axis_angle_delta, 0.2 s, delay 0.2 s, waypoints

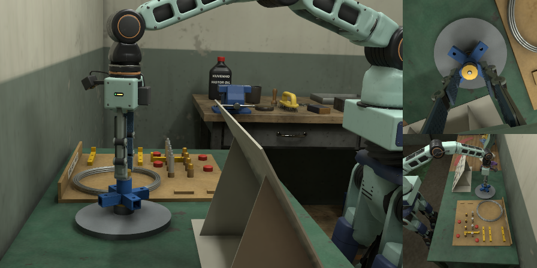R 684 180 974, 0 1 -100, -19 -98 -1, 42. Base. Camera 640 1147 1249, -12 -97 -21, -99 11 4

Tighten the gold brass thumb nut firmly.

position: -0.1 0.0 0.0; rotation: 0.02 -0.03 1.00 8.2
base: 0.0 0.0 0.0
